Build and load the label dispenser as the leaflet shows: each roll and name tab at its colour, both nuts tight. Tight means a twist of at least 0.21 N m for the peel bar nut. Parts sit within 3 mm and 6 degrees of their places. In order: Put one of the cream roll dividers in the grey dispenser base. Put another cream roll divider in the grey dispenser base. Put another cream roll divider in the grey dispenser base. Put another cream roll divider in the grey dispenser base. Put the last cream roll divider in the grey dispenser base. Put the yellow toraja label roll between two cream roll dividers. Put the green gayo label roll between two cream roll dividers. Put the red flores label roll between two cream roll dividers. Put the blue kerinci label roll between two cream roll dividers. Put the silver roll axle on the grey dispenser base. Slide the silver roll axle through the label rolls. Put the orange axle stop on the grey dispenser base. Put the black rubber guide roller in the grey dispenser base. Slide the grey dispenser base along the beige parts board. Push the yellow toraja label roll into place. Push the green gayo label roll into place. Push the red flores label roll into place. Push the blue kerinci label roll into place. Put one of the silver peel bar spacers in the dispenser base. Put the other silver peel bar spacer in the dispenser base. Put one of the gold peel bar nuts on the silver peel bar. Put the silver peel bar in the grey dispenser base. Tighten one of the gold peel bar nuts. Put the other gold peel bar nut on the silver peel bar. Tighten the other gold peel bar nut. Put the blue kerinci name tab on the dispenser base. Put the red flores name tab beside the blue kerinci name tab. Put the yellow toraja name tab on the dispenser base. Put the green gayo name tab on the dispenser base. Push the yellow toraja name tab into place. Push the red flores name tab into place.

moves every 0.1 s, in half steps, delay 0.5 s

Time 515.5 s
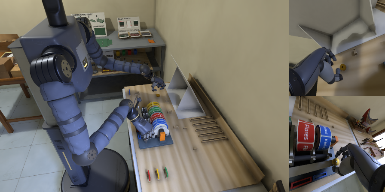C538 R501704418500600501589500454017t508525625i522569625m507545570r490541562l479540556e440656357 L525706527500600500408499462016t517475606i517432607m506456574r490459566l479461559e425652541

Rt511508499i495492497
Rt511507499i495493497
Rt512507499i495493497
Rt512508498i494493497
Rt513509497i494492496
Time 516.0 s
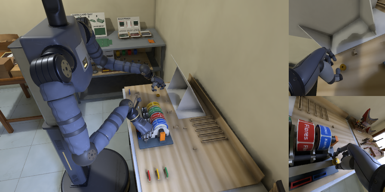C538 R501704418500600501589500453002t500535625i529558625m507545570r490541562l479540556e440656357 L525706527500600500408499462016t517475606i517432607m506456574r490459566l479461559e425652541

Rt513510497i494492496
Rt512512496i495491496
Ri496490497
Rt509514496
Rt503498500i498503500
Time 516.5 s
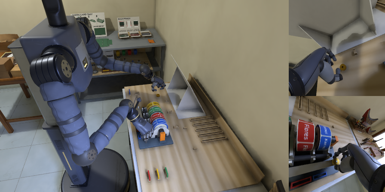C538 R501704418500600501589500454007t505531625i524561625m507545570r490541562l479540556e440656357 L525706527500600500408499462016t517475606i517432607m506456574r490459566l479461559e425652541

Rt501495500i499506500
R500500500t498495500i501505500
Rt492498500i506502500
Rt486503500i512497500
Rt485507500i514493500
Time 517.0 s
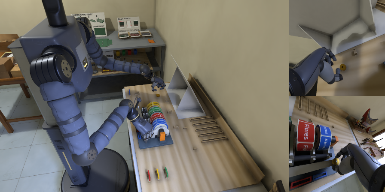C538 R501704418500600500589500454011t515529625i516565625m507545570r490541562l479540556e440656357 L525706527500600500408499462016t517475606i517432607m506456574r490459566l479461559e425652541

Rt490509500i510492500
Rt499510500i502491499
Rt507512499i496489498
Rt510513498i493488496
Rt511508499i494492497
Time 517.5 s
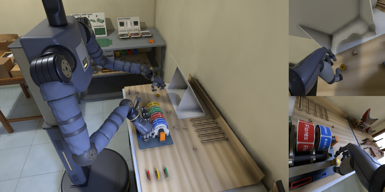C538 R501704418500600501589500454016t505525625i525568625m507545570r490541562l479540556e440656357 L525706527500600500408499462016t517475606i517432607m506456574r490459566l479461559e425652541

Rt511507499
Rt511507499i495493497
Rt512508498i495493497
Rt512509498i494493497
Rt513510497i494492496
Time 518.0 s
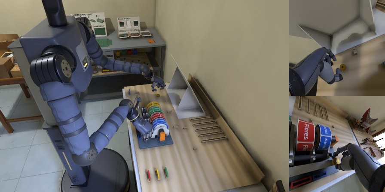C538 R501704418500600501589500453001t501535625i528558625m507545570r490541562l479540556e440656357 L525706527500600500408499462016t517475606i517432607m506456574r490459566l479461559e425652541

Rt512511497i494491497
Rt511512496i495490496
Rt509513496i497489497
Rt503499500i497502500
Rt501496500i499505500
